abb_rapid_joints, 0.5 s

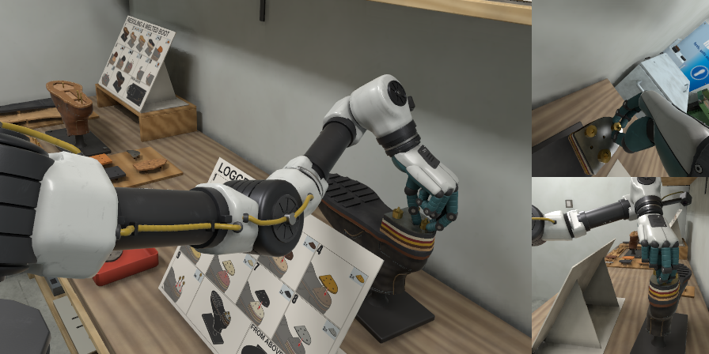R joints 56 33 47 -19 -103 82, 473 -634 237, 0 0 -100, -41 -91 0, 10, tips 15 34 124, 24 60 125, 6 59 124, -10 43 56, -22 42 51. Torso joints 405. Base. Camera -270 -427 658, 89 9 -44, 12 -99 4
MoveAbsJ [55.5,33.1,47.0,-19.5,-103.2,81.6], vmax, fine, tool0;
g_MoveTo 10.1;
Set_thumb [14.6,34.0,124.0];
Set_index [24.0,59.5,124.8];
Set_middle [6.1,58.8,124.5];
Set_ring [-10.1,43.3,55.6];
Set_little [-22.1,42.0,50.8];
Set_torso [404.9];
Set_base [0.0,0.0,0.0];

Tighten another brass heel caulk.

MoveAbsJ [33.5,46.6,77.6,11.0,-91.7,50.4], vmax, fine, tool0;
g_MoveTo 17.5;
Set_thumb [14.3,30.5,124.3];
Set_index [24.1,63.0,125.0];
Set_middle [6.0,62.4,124.3];
Set_ring [-10.3,43.6,55.3];
Set_little [-21.7,42.1,50.9];
